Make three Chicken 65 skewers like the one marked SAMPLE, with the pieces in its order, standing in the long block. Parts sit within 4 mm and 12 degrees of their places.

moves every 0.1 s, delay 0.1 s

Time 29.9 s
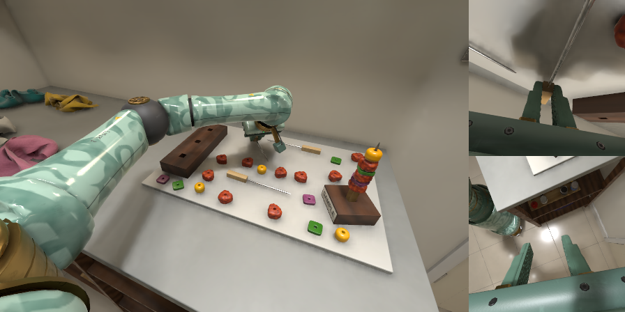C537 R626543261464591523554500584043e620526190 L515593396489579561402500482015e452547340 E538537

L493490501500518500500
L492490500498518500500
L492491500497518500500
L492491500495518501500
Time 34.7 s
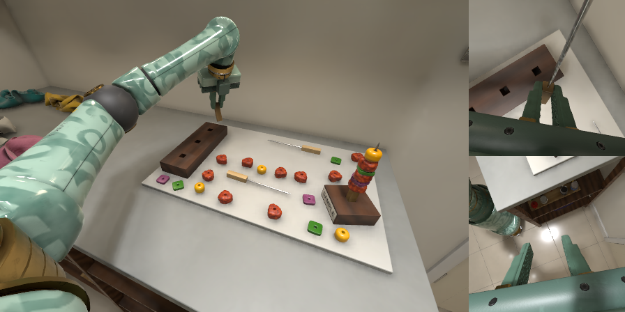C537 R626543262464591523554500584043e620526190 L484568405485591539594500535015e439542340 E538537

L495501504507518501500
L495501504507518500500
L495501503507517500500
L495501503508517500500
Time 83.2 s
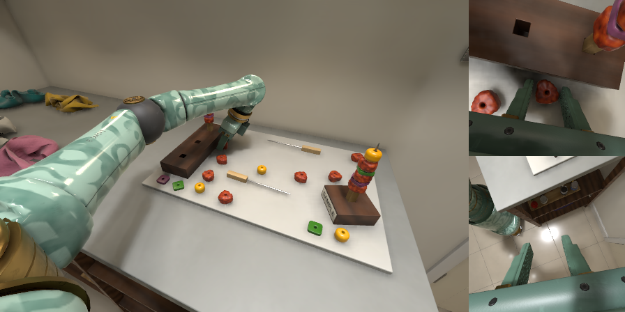C537 R626544262465591523554500584043e620526190 L488599394461591516538500592030e452547340 E538537

hold
L500499500
L500494500500503500500
L499487500500506500500
L498479501500509500500
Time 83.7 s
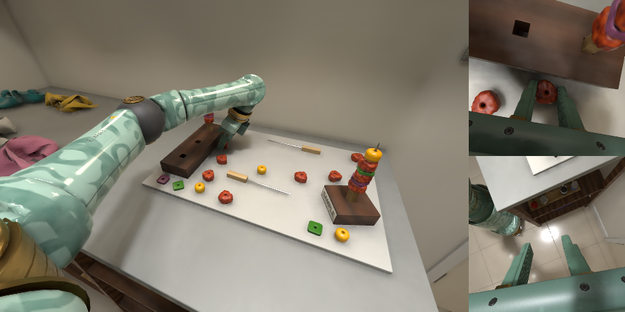C537 R626544262464591522554500584043e620526190 L488598394461591517540500592029e452547340 E538537

L497472502500511500500
L495467504500514500500
L494465505500516500500
L493464506500516500500
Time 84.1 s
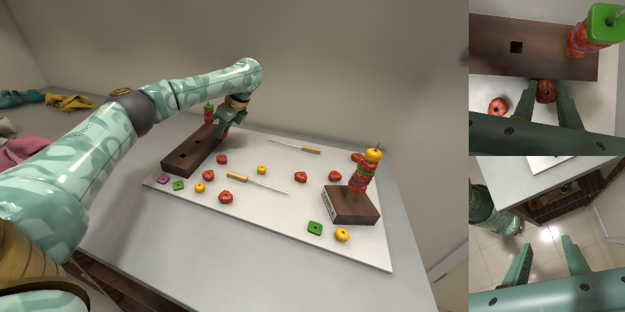C537 R626544262464591523554500584043e620526190 L487587395465591523555500584029e447543340 E538537

L493464506500516500500
L492463506501517500500
L492464507501517500500
L491465508500516500500
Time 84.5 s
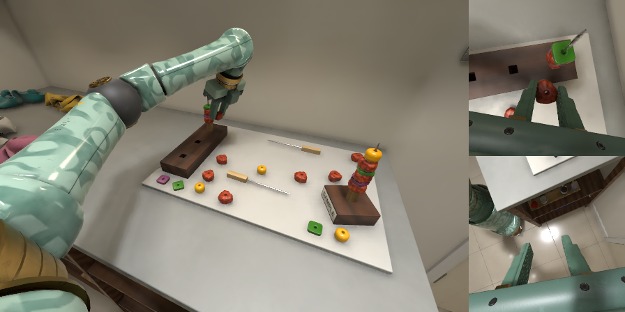C537 R626544262464591522554500584043e620526190 L484571398472591531574500567029e442538340 E538537

L491465508500516500500
L491467507501515500500
L492471507501513500500
L494478505501510500500
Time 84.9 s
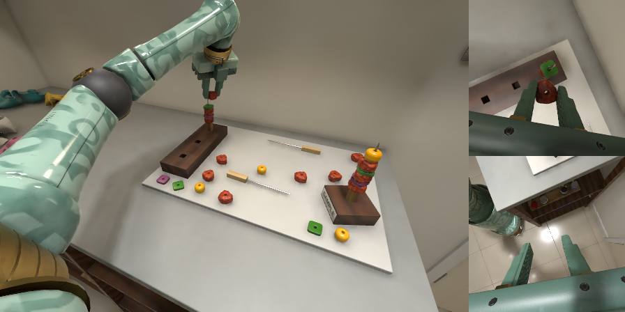C537 R626544262464591523554500584043e620526190 L480556402480591537588500547029e439534339 E538537

L497485503501506501500
L498492501500503501500
L499498500
hold
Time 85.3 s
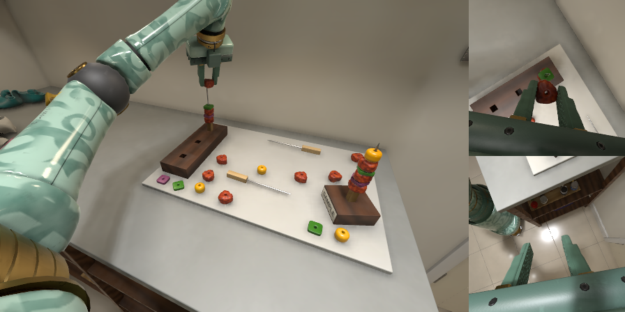C537 R626544262465591523554500584043e620526190 L479549403484591539593500537029e439531339 E538537

hold
L497499508
L495500517
L496502516
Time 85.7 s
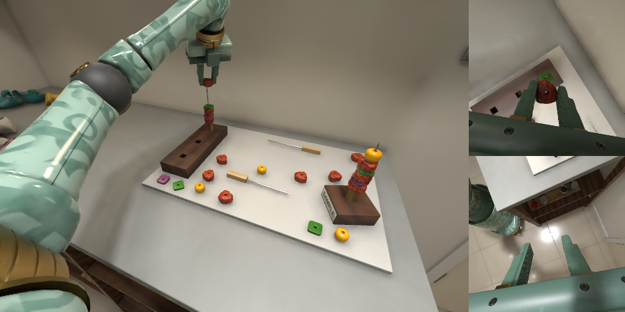C537 R626544262465591523554500584043e620526190 L477549406484591539593501537029e440531339 E538537

L497503511
L498504505
L500506501
L500508500
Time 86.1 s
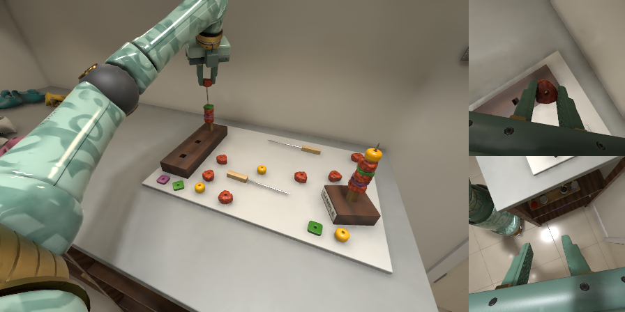C537 R626544262465591523554500584043e620526190 L477551410484591539593500537029e443532339 E538537

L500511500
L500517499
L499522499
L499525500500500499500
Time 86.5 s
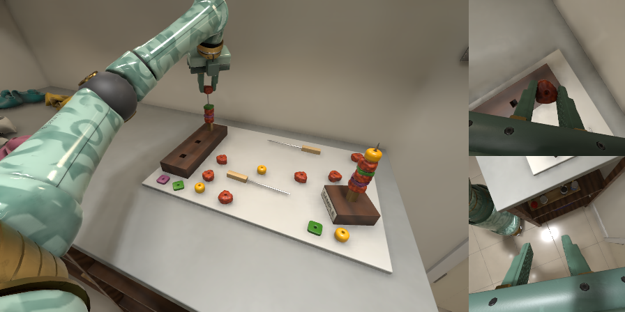C537 R626544262464591523554500584043e620526190 L477558410484591539593501537029e441535340 E538537

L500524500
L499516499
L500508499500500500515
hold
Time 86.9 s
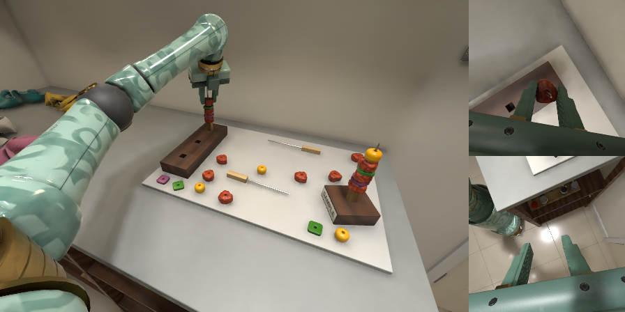C537 R626544262464591522554500584043e620526190 L476566410484591539593500537031e438540340 E538537

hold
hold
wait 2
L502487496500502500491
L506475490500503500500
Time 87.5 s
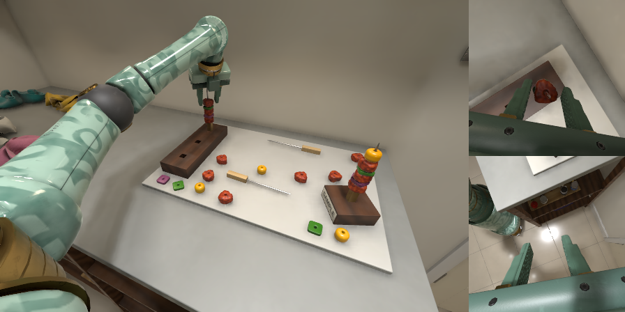C537 R626544262465591522554500584043e620526190 L477566410484591539593500537044e438541340 E538537

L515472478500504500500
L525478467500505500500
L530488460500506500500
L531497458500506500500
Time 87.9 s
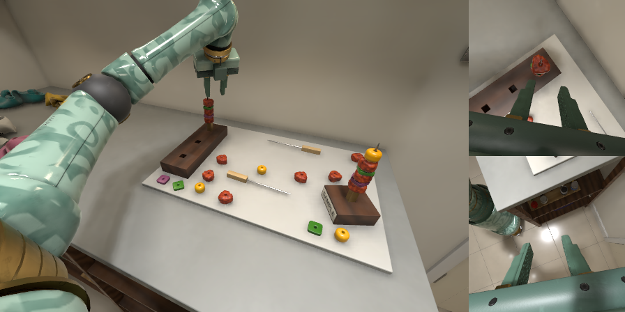C537 R626544262464591522554500584043e620526190 L485556399488591541595499530035e438536339 E538537

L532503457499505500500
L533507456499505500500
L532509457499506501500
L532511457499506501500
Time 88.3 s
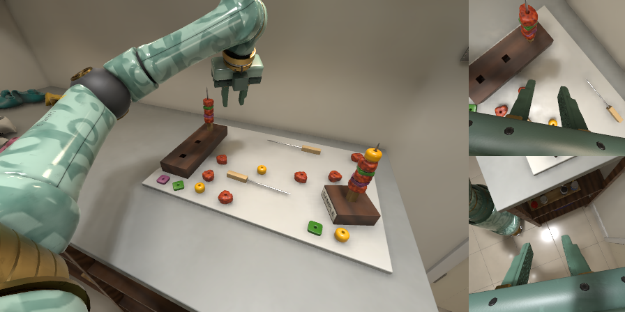C537 R626544262464591522554500584043e620526190 L499557381491590542598500522035e439534339 E538537

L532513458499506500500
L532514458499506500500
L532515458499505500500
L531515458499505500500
